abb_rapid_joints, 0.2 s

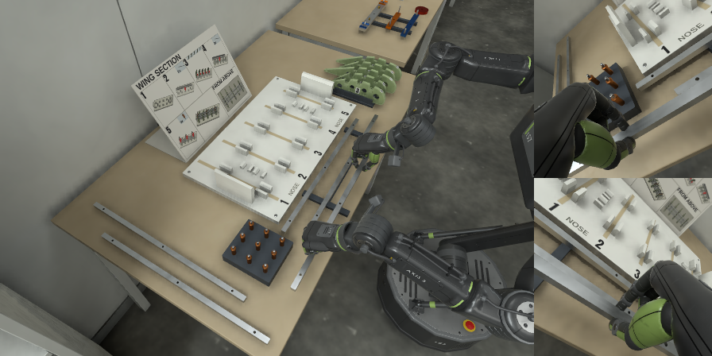R joints 92 2 -95 85 56 -93 99, 518 59 82, -1 -4 -100, 96 -27 0, 2, tips 15 34 124, 16 57 126, 6 45 63, -10 42 56, -22 41 51. L joints 63 56 -53 81 71 -63 5, 596 355 73, 0 -3 -100, -97 25 -1, 0, tips 15 -38 123, 16 -62 125, 6 -44 65, -10 -40 58, -21 -40 53. Torso joints 377. Base. Camera 615 790 884, 16 -60 -78, -96 -26 0
T_ROB_R: MoveAbsJ [91.7,1.9,-95.2,85.4,55.6,-93.1,98.6], vmax, fine, tool0;
T_ROB_R: g_MoveTo 2.1;
T_ROB_R: Set_thumb [15.2,33.8,124.0];
T_ROB_R: Set_index [16.1,56.7,125.5];
T_ROB_R: Set_middle [6.2,45.0,62.7];
T_ROB_R: Set_ring [-10.3,42.2,56.2];
T_ROB_R: Set_little [-21.8,41.4,51.1];
T_ROB_L: MoveAbsJ [62.8,55.9,-53.2,81.0,71.4,-63.1,4.7], vmax, fine, tool0;
T_ROB_L: g_MoveTo 0.0;
T_ROB_L: Set_thumb [15.3,-38.4,123.3];
T_ROB_L: Set_index [15.9,-61.5,124.8];
T_ROB_L: Set_middle [6.3,-44.0,65.4];
T_ROB_L: Set_ring [-9.7,-40.4,58.1];
T_ROB_L: Set_little [-21.5,-40.5,52.6];
Set_torso [376.9];
Set_base [0.0,0.0,0.0];

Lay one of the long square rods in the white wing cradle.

T_ROB_R: MoveAbsJ [94.0,4.0,-92.2,84.4,57.3,-93.8,93.6], vmax, fine, tool0;
T_ROB_R: g_MoveTo 0.0;
T_ROB_R: Set_thumb [17.2,55.2,116.5];
T_ROB_R: Set_index [20.0,36.0,116.7];
T_ROB_R: Set_middle [6.1,45.0,62.5];
T_ROB_R: Set_ring [-10.3,43.7,55.5];
T_ROB_R: Set_little [-21.4,41.4,50.9];
T_ROB_L: MoveAbsJ [69.3,53.8,-56.1,79.5,71.5,-66.5,7.3], vmax, fine, tool0;
T_ROB_L: Set_thumb [17.3,-56.1,115.9];
T_ROB_L: Set_index [18.8,-43.2,117.9];
T_ROB_L: Set_middle [6.2,-43.9,63.5];
T_ROB_L: Set_ring [-9.7,-40.9,56.7];
T_ROB_L: Set_little [-21.4,-40.9,51.3];
Set_torso [380.4];
